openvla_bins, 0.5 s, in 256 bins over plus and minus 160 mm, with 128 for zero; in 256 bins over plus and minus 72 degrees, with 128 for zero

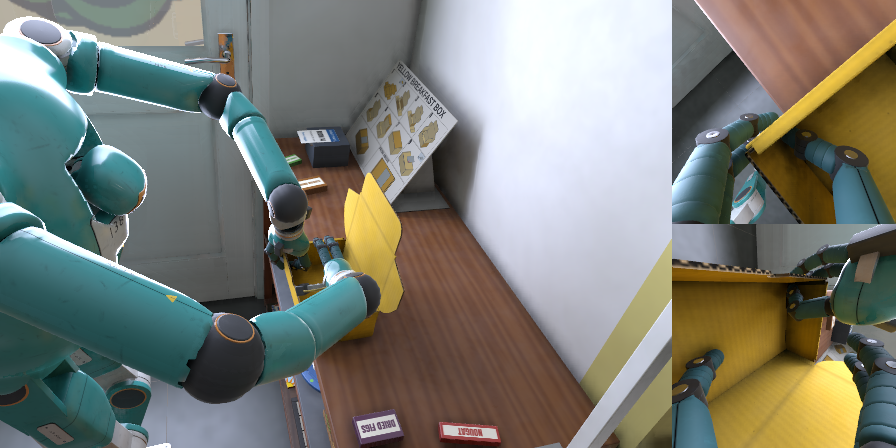R -16 104 1012, -22 -4 98, -16 -98 -8, 124, tips 0 -71 145, 12 71 147, -12 70 147. L -104 89 1106, -7 54 84, 86 46 -23, 0, tips 0 5 140, 12 -13 145, -12 -12 144. Base. Camera 1533, 8 -79 -61

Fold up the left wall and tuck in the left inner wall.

128 128 128 128 128 128 255 128 128 128 128 128 128 128 128 128 133 114 116 96 132 119 13 128 138 133 128 113 133 128 113 132 128 128 128
